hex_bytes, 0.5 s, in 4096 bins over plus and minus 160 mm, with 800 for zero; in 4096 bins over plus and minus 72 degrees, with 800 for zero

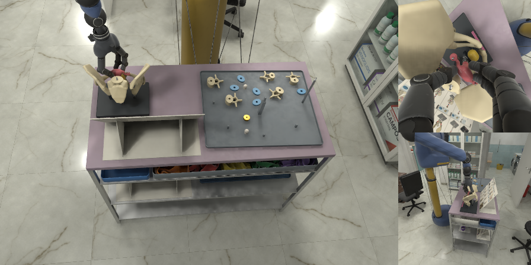R -289 1088 933, 12 99 -8, 59 -1 81, 26, tips 0 -25 177, 15 17 176, -15 29 178. Base. Camera 2159, 5 86 51, 100 -6 0

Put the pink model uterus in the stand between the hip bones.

7E07ED807800800800ED7800800800800800800800800800800800800
